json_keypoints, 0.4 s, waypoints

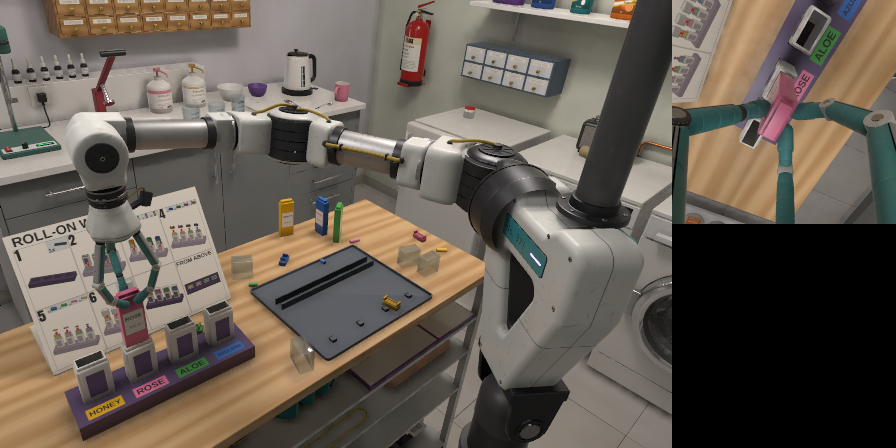R 655 -222 231, -1 -2 -100, -53 85 -1, 17, tips 0 -20 199, 11 6 197, -9 7 198. Base. Camera 395 517 811, -13 -86 -49, -99 11 6
{"arm": {"points": [655.8, -220.1, 351.0, 664.1, -237.8, 231.2, 644.9, -206.7, 230.9], "thumb": [0.0, -19.9, 198.8], "index": [10.9, 6.5, 197.5], "middle": [-9.0, 6.9, 197.7]}, "base": [0.0, 0.0, 0.000]}

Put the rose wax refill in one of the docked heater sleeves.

{"arm": {"points": [655.6, -220.3, 339.9, 660.1, -231.7, 220.0, 648.6, -213.2, 219.8], "thumb": [0.0, 8.2, 188.8], "index": [3.9, -11.5, 191.5], "middle": [0.0, -13.9, 190.7]}}
